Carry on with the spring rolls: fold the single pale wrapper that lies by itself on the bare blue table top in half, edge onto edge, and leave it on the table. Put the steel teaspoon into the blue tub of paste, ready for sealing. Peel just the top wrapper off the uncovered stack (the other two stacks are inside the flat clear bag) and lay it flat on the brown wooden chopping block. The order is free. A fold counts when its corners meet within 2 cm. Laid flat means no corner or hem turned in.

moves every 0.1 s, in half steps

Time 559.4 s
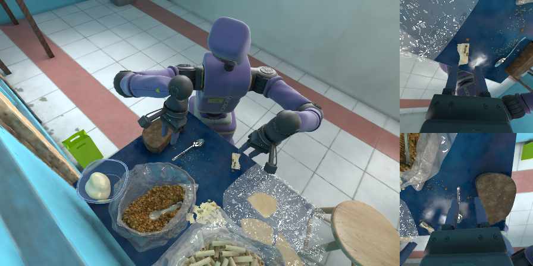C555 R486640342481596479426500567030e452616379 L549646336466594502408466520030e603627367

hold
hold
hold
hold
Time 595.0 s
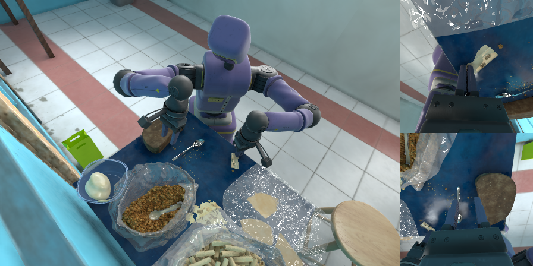C555 R486640342481596479426500567030e451616379 L548662343495600498407494463001e601627366

hold
hold
hold
hold
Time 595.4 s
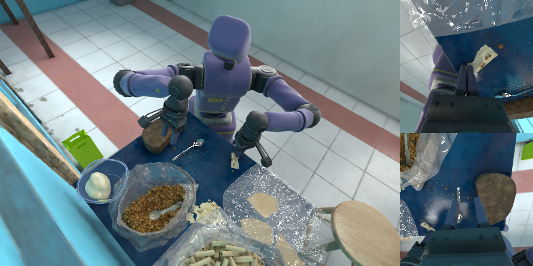C555 R486640342481596479426500567030e451616379 L548662344495600498407494463001e601627366

hold
hold
hold
hold
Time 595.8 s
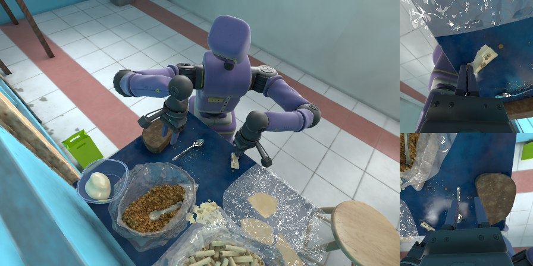C555 R486640342481596479426500567030e451616379 L548662344495600498407494463001e601627366

hold
hold
hold
hold
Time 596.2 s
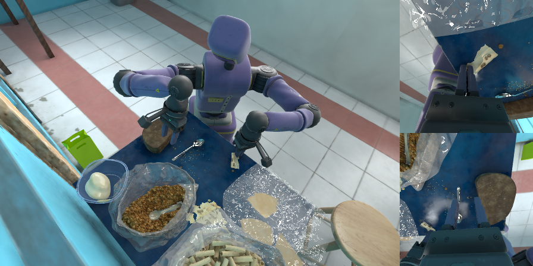C555 R486640342481596479426500567030e451616379 L548662344495600498407494463001e601627366

hold
hold
hold
hold
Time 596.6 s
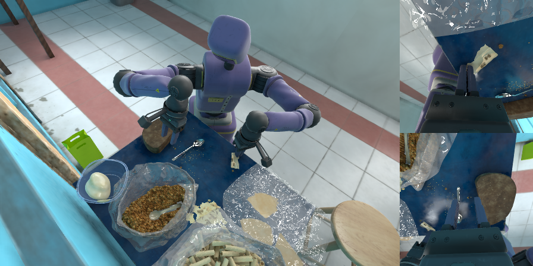C555 R486640342481596479426500567030e451616379 L548662344495600498407494463001e601627366

hold
hold
L500498503503500492500
L499494502505500486500
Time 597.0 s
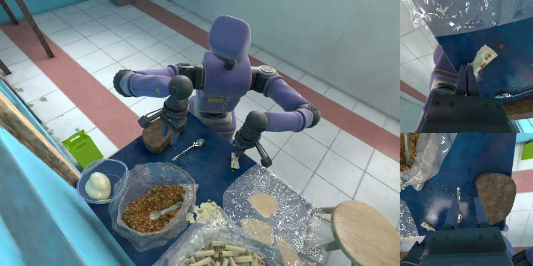C555 R486640342481596479426500567030e451616379 L548662344497600499407497463001e600626365

L496492499508500483500e469478492
L494494498506500482500e463470493
L496496499505500484500
L497498500504500488514e472488494
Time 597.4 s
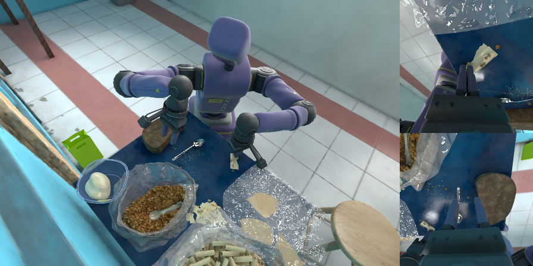C555 R486639342481596479426500567030e452616379 L547661343510599504408511463001e593621364

L499500502502500494506
L500498503501500498508e492492501
L500500503e493494500
hold
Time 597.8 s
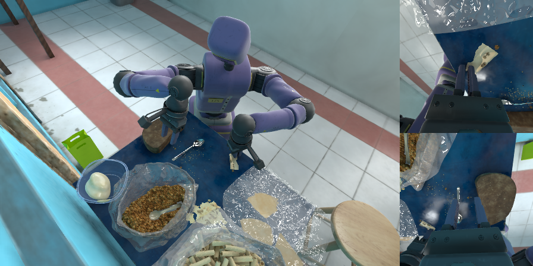C555 R486640342481596480426500567030e452616379 L546661343513599505408514463008e591619364

hold
L502496504
L500486503
L500474500500500500503e490484503
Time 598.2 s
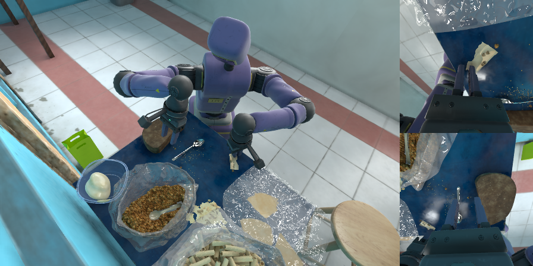C555 R486640342481596479426500567030e452616379 L546660343513599505408514463008e591618364

L501472496498506503500e492480504
L502472491494512505504e498488503
L507472488492516507500
L510474483490520510503
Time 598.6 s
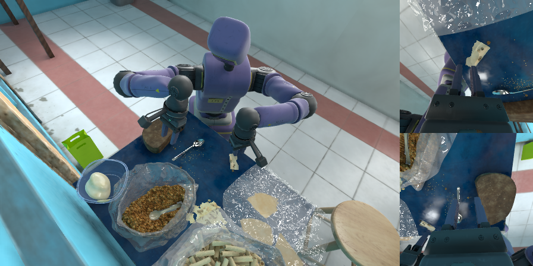C555 R486640342481596479426500567030e452616379 L546654340510599501405510470015e591614366

L509476482490522510500
L509480484493520510500
L506484489494516508500
L505490494495510504500
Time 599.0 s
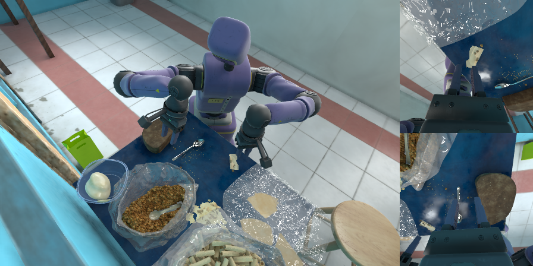C555 R486640342481596479426500567030e452616379 L548649336502600494401501484018e594614367

L504494498496504502500
L502498501499500502505
hold
hold
